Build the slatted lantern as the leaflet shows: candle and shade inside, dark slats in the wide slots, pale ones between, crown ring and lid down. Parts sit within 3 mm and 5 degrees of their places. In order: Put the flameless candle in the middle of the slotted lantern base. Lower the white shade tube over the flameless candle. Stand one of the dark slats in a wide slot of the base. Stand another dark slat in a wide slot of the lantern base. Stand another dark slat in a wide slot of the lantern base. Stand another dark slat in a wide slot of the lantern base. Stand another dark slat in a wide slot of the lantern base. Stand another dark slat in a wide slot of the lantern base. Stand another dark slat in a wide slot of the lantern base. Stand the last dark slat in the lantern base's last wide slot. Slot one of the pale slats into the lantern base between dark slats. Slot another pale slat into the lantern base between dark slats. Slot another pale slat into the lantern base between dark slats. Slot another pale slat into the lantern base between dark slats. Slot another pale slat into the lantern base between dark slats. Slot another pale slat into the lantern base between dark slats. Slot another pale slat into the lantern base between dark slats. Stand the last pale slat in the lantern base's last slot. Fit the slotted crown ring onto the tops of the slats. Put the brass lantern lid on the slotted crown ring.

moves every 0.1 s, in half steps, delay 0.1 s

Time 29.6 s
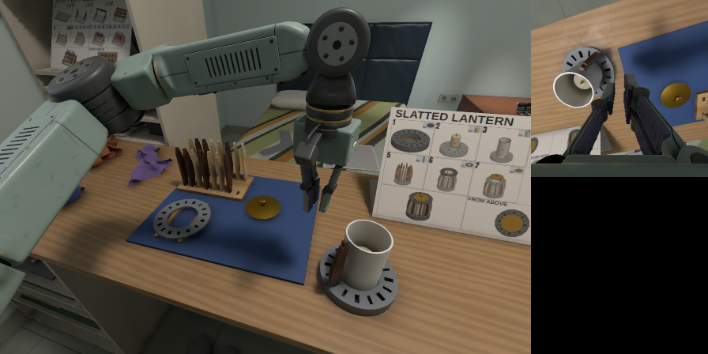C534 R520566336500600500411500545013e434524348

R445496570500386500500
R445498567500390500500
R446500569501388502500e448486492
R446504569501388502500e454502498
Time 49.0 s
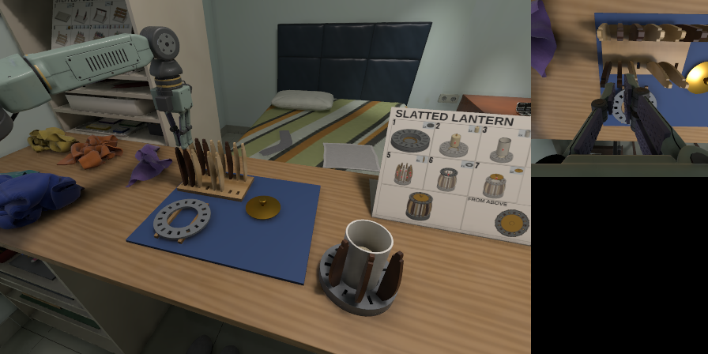C534 R438573411500600500596500473013e383525340

hold
R502516499
R500530500
R500532500
R501522502499500498487
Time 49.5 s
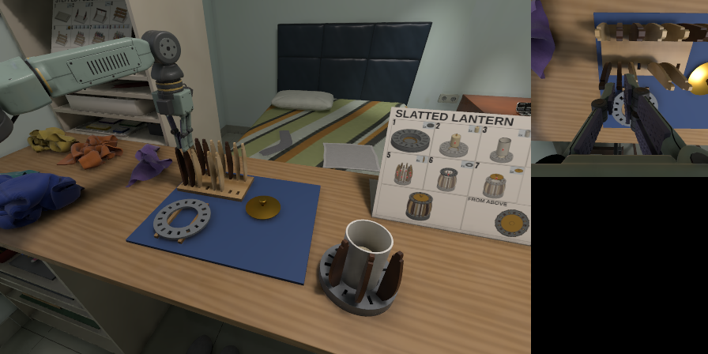C534 R438576411499600500596501473013e383526340

R500512500
R500506500
hold
R500502500
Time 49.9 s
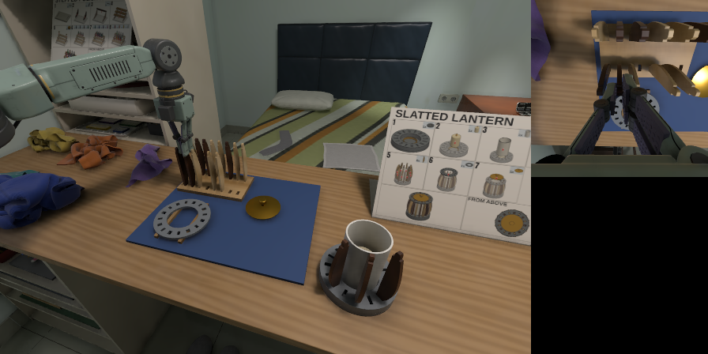C534 R438579411500600500596500473008e382528340

hold
hold
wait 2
R500480500
R499458498
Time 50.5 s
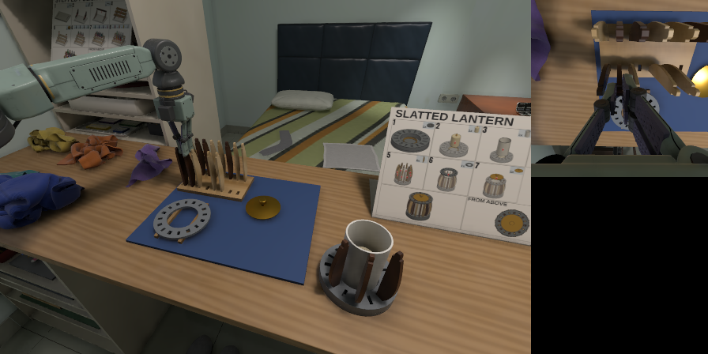C534 R438579411500600500596500473008e382528340

R500448488
R500456474
R504472450
R516486427500502500500
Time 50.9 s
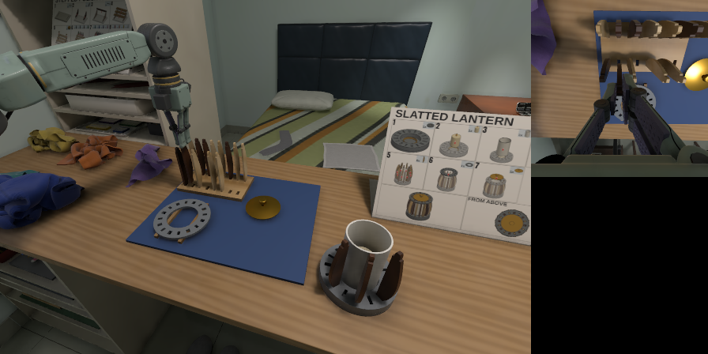C534 R438570408500600500596500473008e382523339

R543496414500506500500
R568502413500514500500
R595502422498530501500
R612500430497546499500
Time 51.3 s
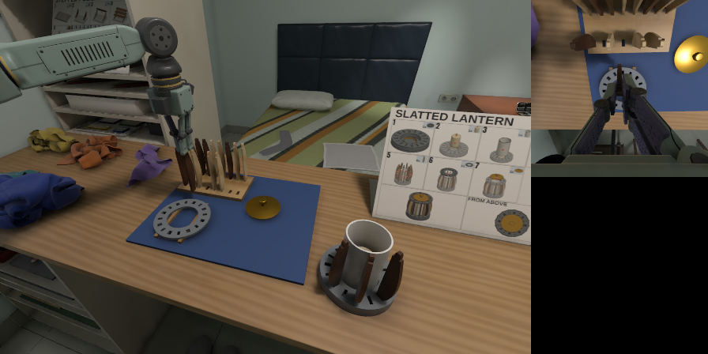C534 R446568392500600501595501468008e377520334

R625496439497554499500
R626496445499556498500
R631494449499558498500
R627496454500556500500
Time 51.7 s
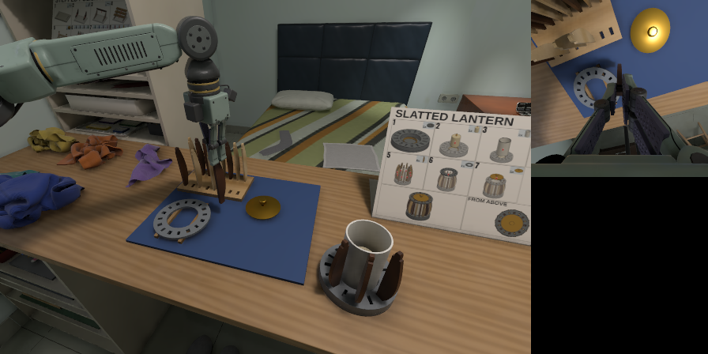C534 R471568378500600500577500436008e390519341

R631496454500558500500
R625496455502556499500
R625496455501556497500
R629498453499558498500
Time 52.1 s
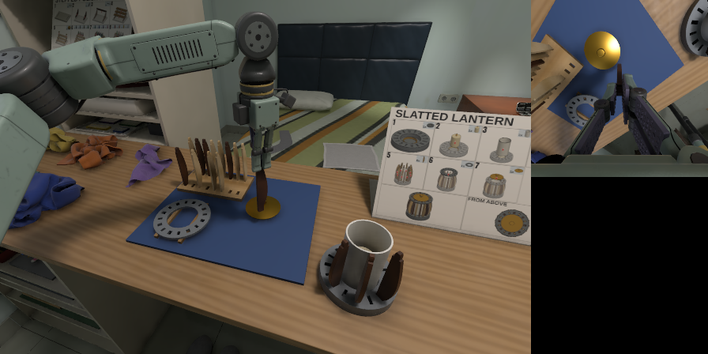C534 R497567369499600500544501410008e411520347

R627502451499556498500
R628502449502558499500
R621502448502556499500
R623502444501554497500
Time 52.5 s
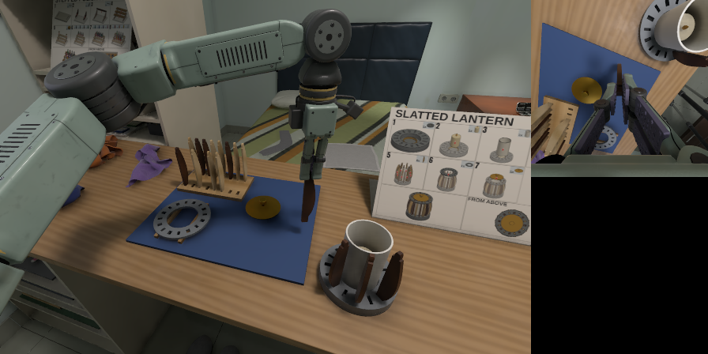C534 R528567357499600500499500400008e443523346

R625504439501544497500
R619506433502532499500
R601508428502518499500
R578510425
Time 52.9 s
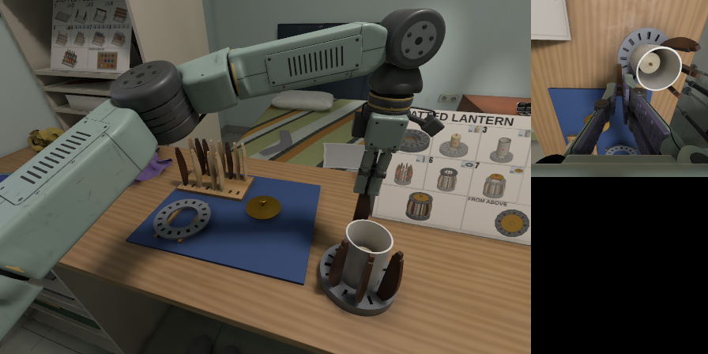C534 R550568345499600499471499404008e462525339

R548510423
R520512426
R499512442
R490510461
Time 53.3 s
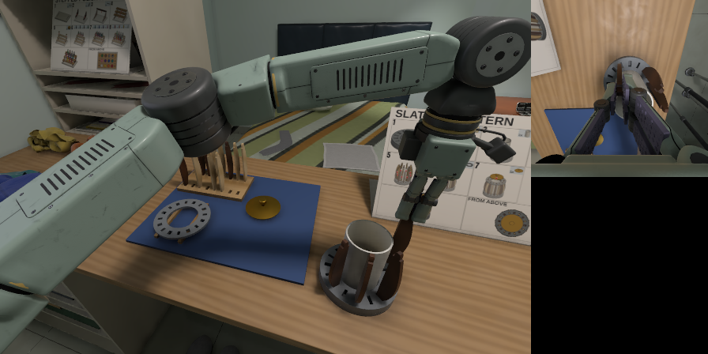C534 R561570329500600501469500405008e473525333

R488506481
hold
hold
hold
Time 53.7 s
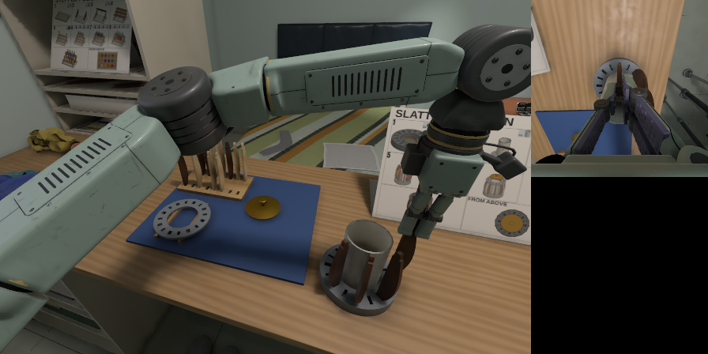C534 R560571324500600500469500405008e471525334

R500508500
R500514500
R500520500
R500522500
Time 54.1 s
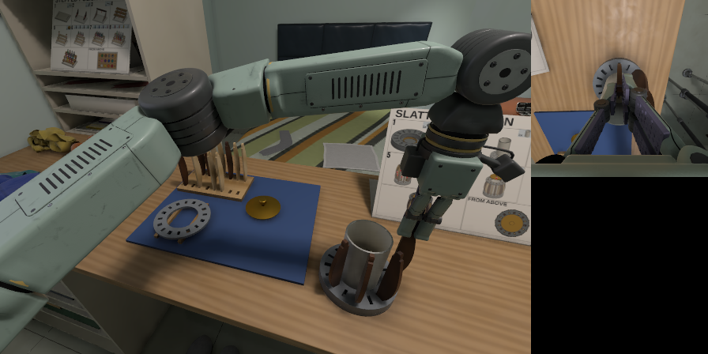C534 R560573324500600500469500405008e471526335

R500526500
R500528500
R500518500
R500506500
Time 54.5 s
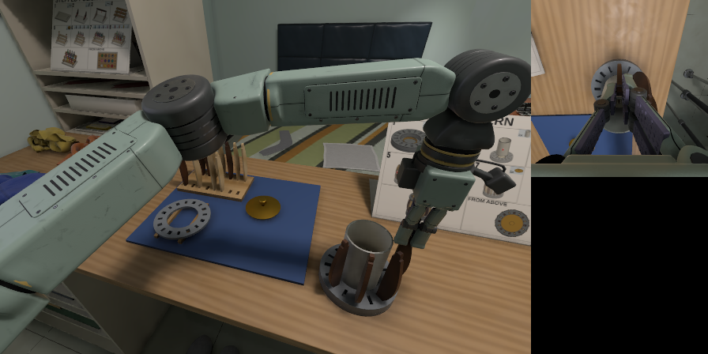C534 R560578324500600500469500405008e471529336

hold
hold
R500502500500500500515
R500502500500500500505
hold
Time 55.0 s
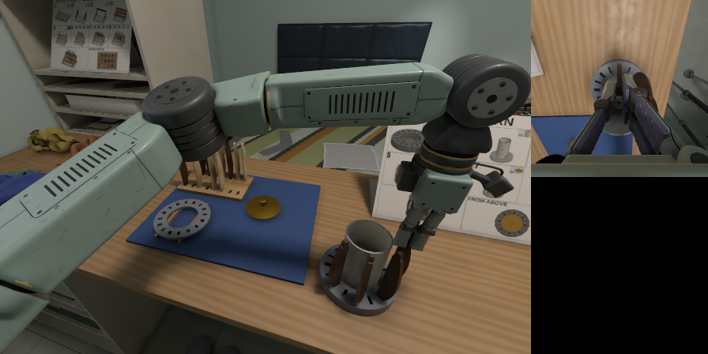C534 R560579324500600500469500405008e471529336

hold
hold
hold
hold
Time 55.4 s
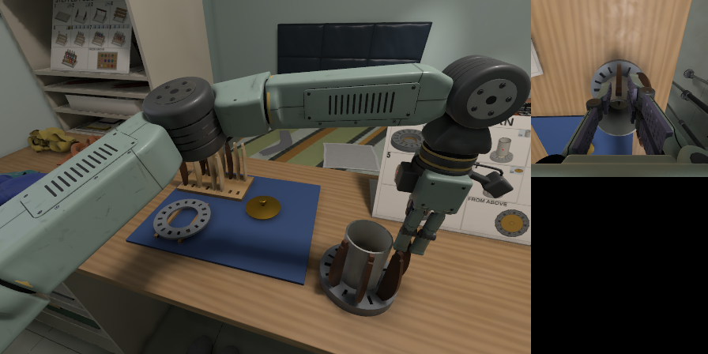C534 R560579324500600500469500405022e471529336

hold
hold
R500482500
R497464502
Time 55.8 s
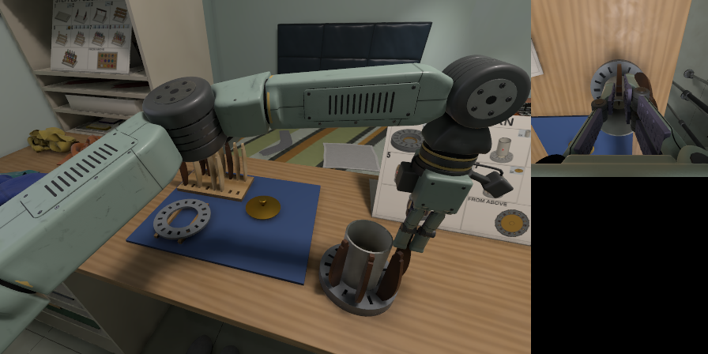C534 R560579324500600500469500405013e471529336

R486458508
R469462522
R441470541
R417476559
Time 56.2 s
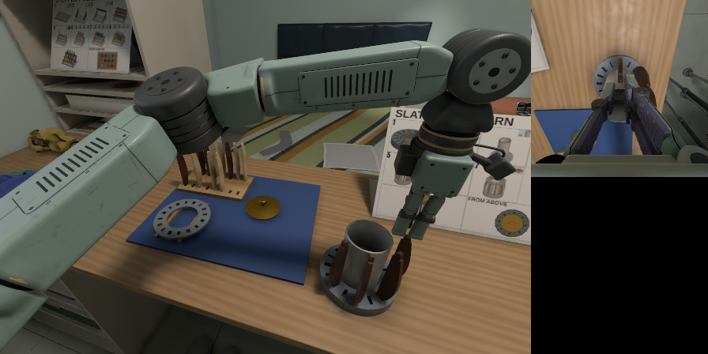C534 R557571326500600500469500405013e468525336

R398482571
R393488574e396502541
R393494574
R390498578
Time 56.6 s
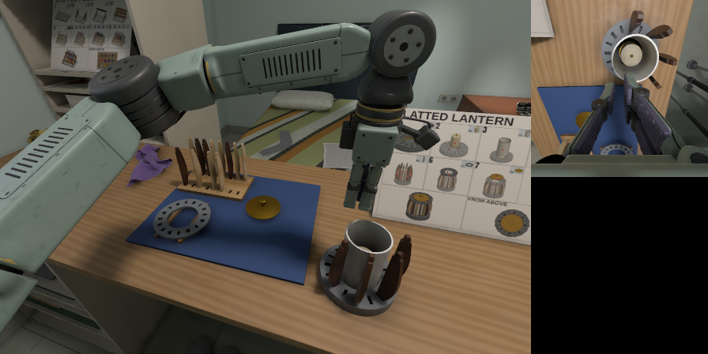C534 R537567339501600500469501405013e448523345

R389498576498498501500
R391500575498492501500
R390502578501466502500
R392502577501438502500
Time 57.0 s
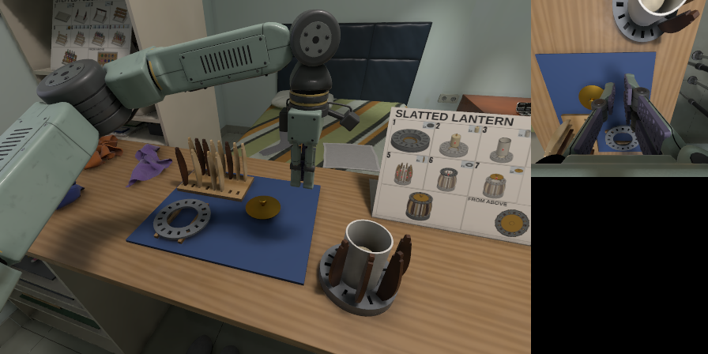C534 R514567355501600500471500404013e425525349

R391500575498418501500
R389500576498408501500
R394500575500410500500
R392500577501408502500
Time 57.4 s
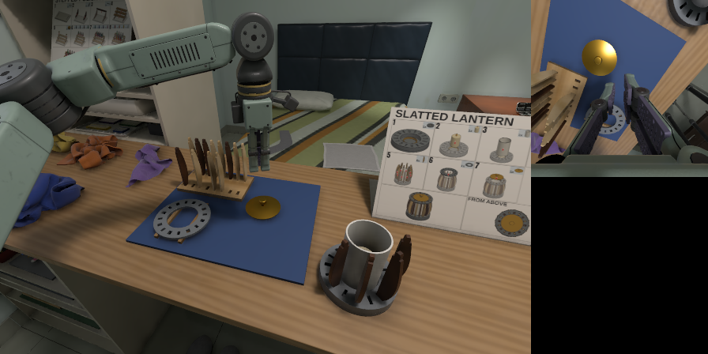C534 R491567371501600500525500403013e406523347

R393504574499408503500
R391506575498408501500
R393508574500414500500
R391510575501426502500
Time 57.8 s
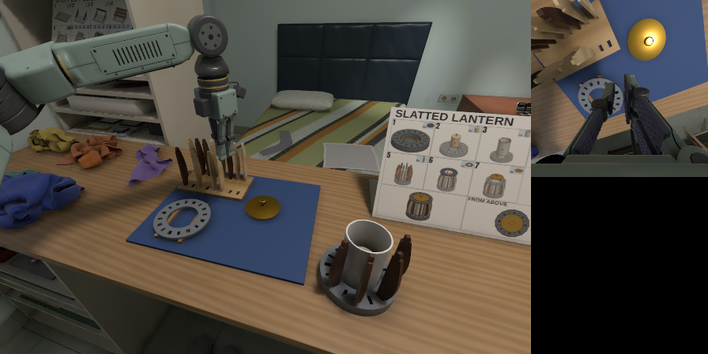C534 R468568387500600499580499440013e392521342

R393510574501456502500
R396512572501482502500
R405512564
R417512556
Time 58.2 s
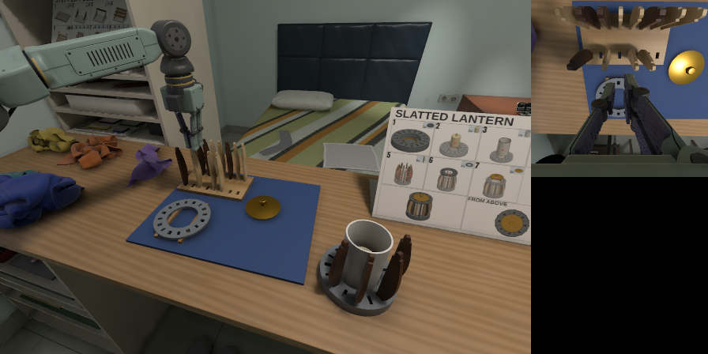C534 R446570403500600499596500473013e383523339

R444512539
R464510525
R484506512
hold
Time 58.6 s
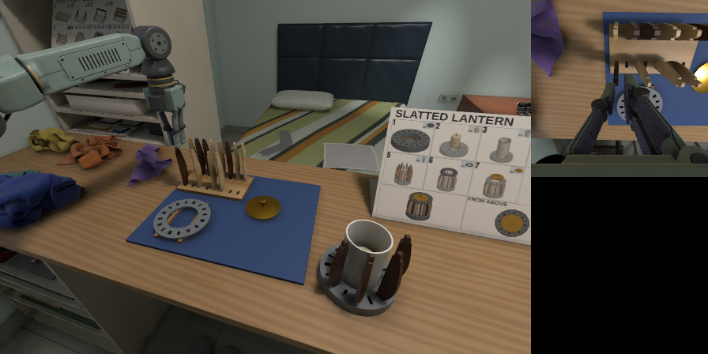C534 R432572412500600499596500473013e381525339

hold
hold
hold
R500514500
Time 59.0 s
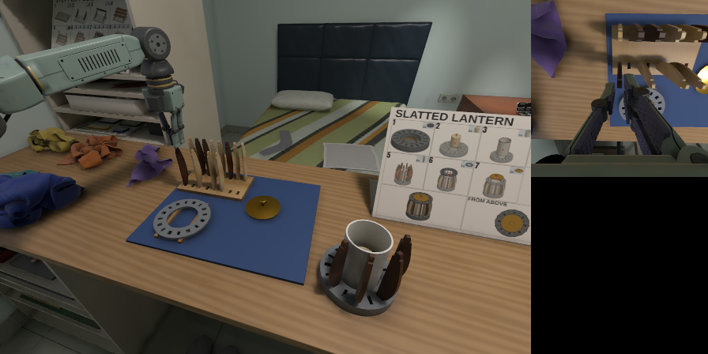C534 R432573413500600500596500473013e381525339

R500528500
R500532500
R500524500500500500487
R500514500
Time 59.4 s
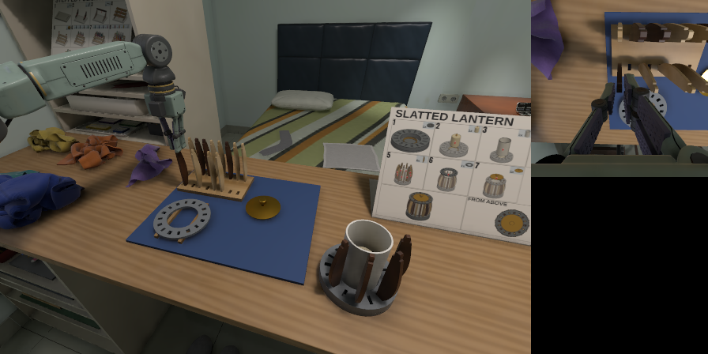C534 R432577413500600500596500473013e380527339

R500506500
hold
hold
hold
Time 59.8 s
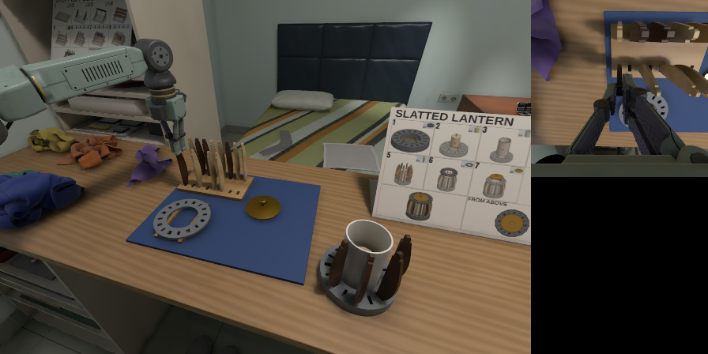C534 R432579413500600500596500473008e380528339

hold
R500480500
R501458497
R504446488
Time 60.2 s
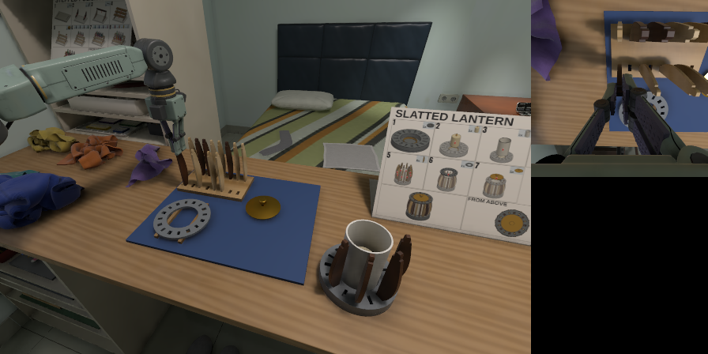C534 R432578412500600500596500473008e380528339

R511448472
R527458445
R546468422500504500500
R567478407500510500500
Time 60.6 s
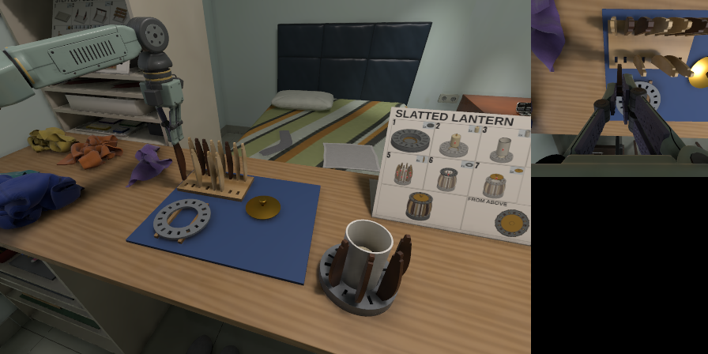C534 R434567406500600500596500473007e379522336

R585486405499518498500
R601496416497524499500e525496513
R614502429497528499500
R624504442497528499500
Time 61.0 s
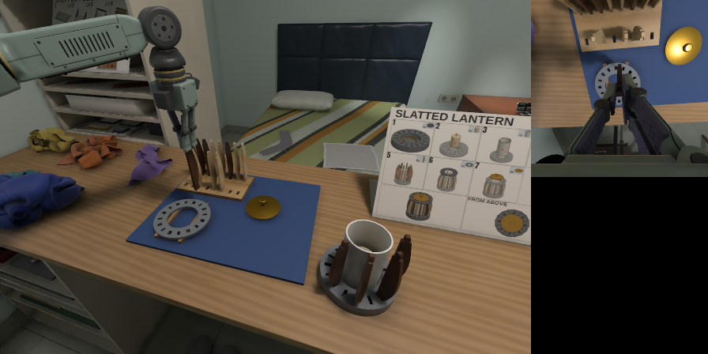C534 R451564388500600501593501462007e379518334

R628504448499528498500
R623506456500528500500
R626506460499528498500
R630506459499530498500
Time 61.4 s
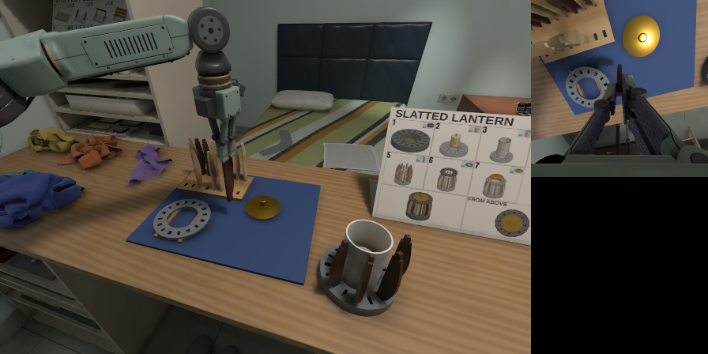C534 R477565377499600500583501444007e395517342

R627506458502528499500
R626506460502528499500
R627504458501528497500
R625506458499528498500
